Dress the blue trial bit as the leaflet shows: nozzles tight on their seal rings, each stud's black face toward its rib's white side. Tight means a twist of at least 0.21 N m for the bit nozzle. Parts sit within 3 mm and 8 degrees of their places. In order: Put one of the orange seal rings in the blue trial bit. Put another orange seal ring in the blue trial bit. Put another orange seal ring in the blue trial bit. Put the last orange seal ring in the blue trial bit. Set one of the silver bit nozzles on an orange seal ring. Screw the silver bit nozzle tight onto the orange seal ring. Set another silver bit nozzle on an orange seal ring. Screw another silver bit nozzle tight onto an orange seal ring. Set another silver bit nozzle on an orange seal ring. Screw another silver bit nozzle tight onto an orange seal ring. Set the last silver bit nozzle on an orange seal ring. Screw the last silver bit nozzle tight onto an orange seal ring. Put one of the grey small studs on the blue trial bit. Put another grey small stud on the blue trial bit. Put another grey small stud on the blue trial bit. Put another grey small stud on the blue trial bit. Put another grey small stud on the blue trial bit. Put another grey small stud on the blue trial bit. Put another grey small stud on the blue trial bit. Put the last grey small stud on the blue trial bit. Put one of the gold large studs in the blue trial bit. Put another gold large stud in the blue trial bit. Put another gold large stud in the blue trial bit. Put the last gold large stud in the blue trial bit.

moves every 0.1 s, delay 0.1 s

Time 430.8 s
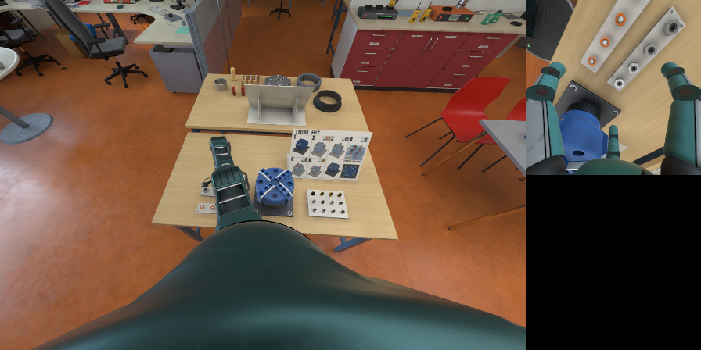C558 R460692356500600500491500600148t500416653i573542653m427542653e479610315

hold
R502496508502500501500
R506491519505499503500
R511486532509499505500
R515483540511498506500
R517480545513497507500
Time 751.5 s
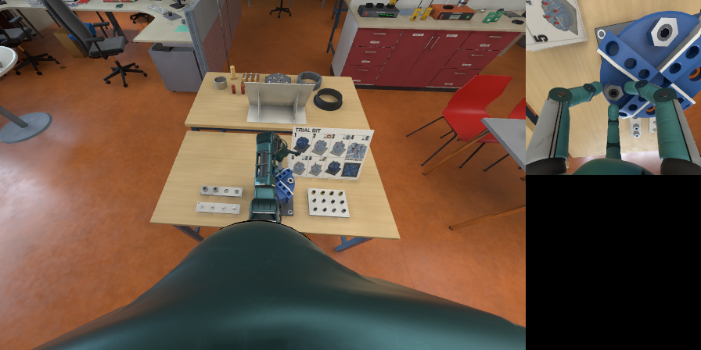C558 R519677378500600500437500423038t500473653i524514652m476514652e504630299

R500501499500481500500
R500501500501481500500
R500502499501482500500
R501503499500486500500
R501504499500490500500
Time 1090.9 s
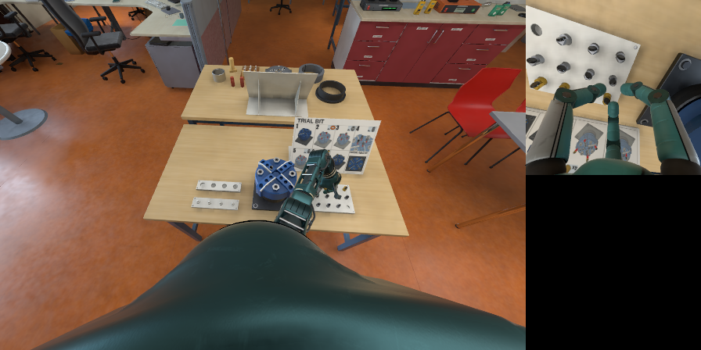C558 R574691351500600500405500530026t500478653i519511653m481511653e526627297

R500515500e499522500
R500509500
hold
hold
hold
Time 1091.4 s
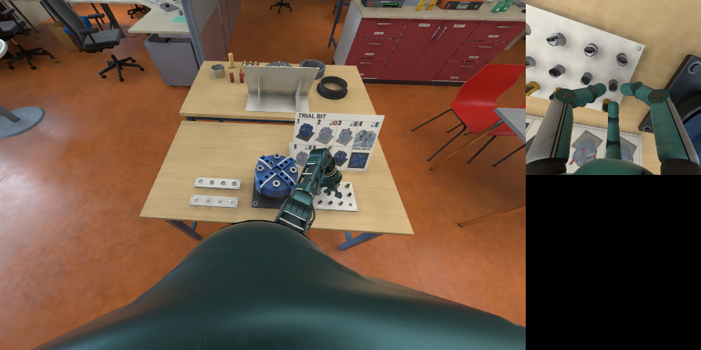C558 R574690351500600500405499530026t500478653i519511653m481511653e526627297

hold
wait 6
R500503500
R500505500
R500508500
R500510500
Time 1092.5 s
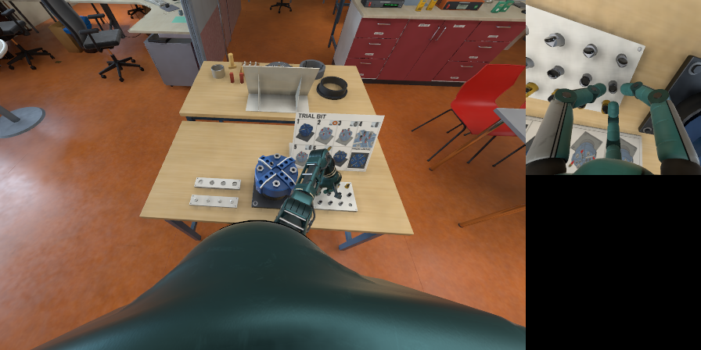C558 R574691351500600500405499530026t500478653i519511653m481511653e527627297

R500511500
R500511501
R500509501
R499508501
R499505500
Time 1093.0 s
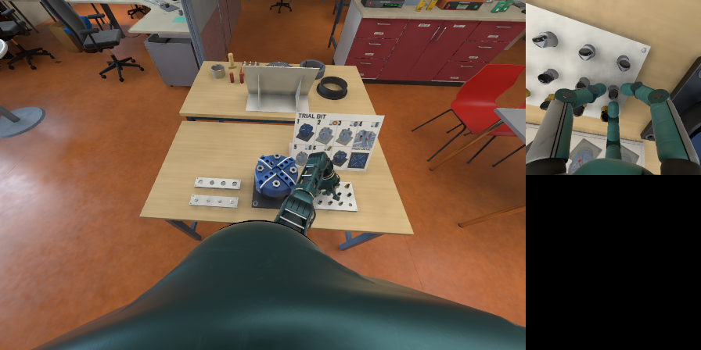C558 R574697351500600500405499530026t500478653i519511653m481511653e527626298

R500503500
R501502499
hold
hold
hold
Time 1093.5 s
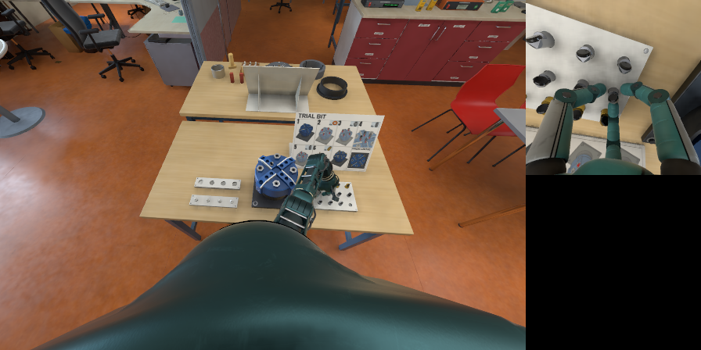C558 R574698351500600500405499530026t500478653i518511653m481511653e527626298

Rt500506500i495497500m505497500
hold
Rt500506500i495497500m505497500
Rt500506500i495497500m505497500
Rt500506500i495497500m505497500
Rt500502499i498499499m502499499
